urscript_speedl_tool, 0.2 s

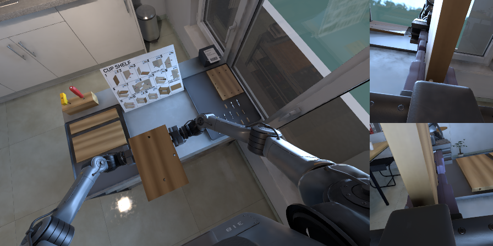R -133 785 163, -92 0 -39, -39 -1 92, 20. L -173 782 147, 92 -1 39, 40 1 -92, 20. Base. Camera 963, 0 94 33, 100 0 0

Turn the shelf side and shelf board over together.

speedl(in_tool([0.000, 0.000, 0.000, 0.00, 0.00, 0.00]), a=5) # right
rq_move(255) # right
speedl(in_tool([0.000, 0.000, 0.000, 0.00, 0.00, 0.00]), a=5) # left
rq_move(255) # left
set_base([0.010, -0.001, 0.00])
